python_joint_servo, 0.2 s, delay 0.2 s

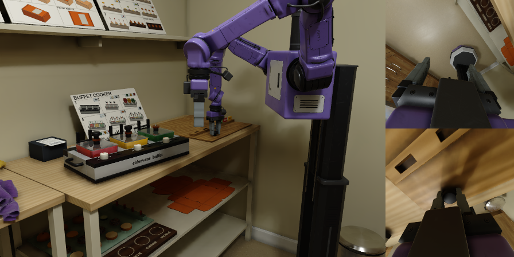R joints 123 5 -33 119 82 -30 -35, 337 -440 30, 0 0 -100, -81 -59 0, 32. L joints 168 34 2 114 -21 -70 36, 441 341 271, 0 0 -100, 0 -100 0, 94. Torso joints 845. Base. Camera 455 1291 472, 0 -97 -24, -100 -1 1
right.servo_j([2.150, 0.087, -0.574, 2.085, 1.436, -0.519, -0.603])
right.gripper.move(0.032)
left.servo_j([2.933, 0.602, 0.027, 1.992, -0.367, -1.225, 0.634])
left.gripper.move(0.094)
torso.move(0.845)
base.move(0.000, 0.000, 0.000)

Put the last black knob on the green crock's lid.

right.servo_j([2.219, -0.071, -0.586, 2.057, 1.289, -0.652, -0.653])
right.gripper.move(0.022)
left.servo_j([2.931, 0.603, 0.026, 1.991, -0.369, -1.223, 0.633])
torso.move(0.846)
